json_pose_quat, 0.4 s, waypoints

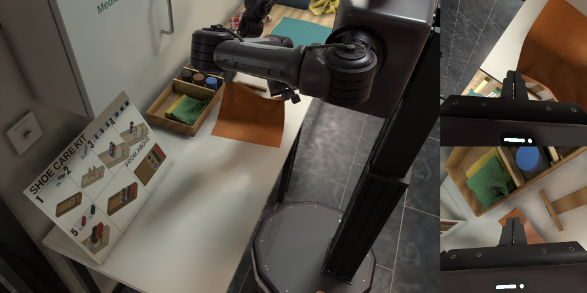R 480 -156 908, 25 31 -92, -42 -82 -39, 2. L 261 -153 907, 0 -42 -91, 82 52 -24, 2. Base. Camera 51 874 1781, 27 -61 -74, -91 -41 0
{"right": {"position": [0.480, -0.156, 0.908], "rotation": [0.182, -0.951, 0.236, -0.086], "gripper": 0.002}, "left": {"position": [0.261, -0.153, 0.907], "rotation": [0.097, 0.453, 0.866, -0.189], "gripper": 0.002}, "base": [0.000, 0.000, 0.000]}

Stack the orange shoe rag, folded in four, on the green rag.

{"right": {"position": [0.482, -0.147, 0.884], "rotation": [0.169, -0.955, 0.229, -0.087], "gripper": 0.003}, "left": {"position": [0.263, -0.171, 0.884], "rotation": [0.096, 0.436, 0.874, -0.194], "gripper": 0.003}}
